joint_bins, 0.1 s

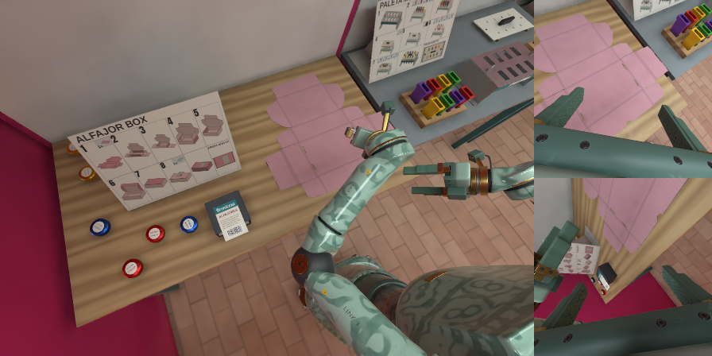R joints 25 39 -41 141 61 -84 130, 382 -70 1033, 49 59 -64, -41 -49 -77, 110. L joints 55 15 -51 100 69 -95 45, 539 -16 1051, 47 -44 -77, -69 -72 -1, 110. Torso joints 393. Base. Camera 335 406 1636, 32 -17 -93, -39 -92 3

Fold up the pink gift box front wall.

128 128 128 128 128 128 128 255 128 128 128 128 128 128 128 255 128 127 124 128
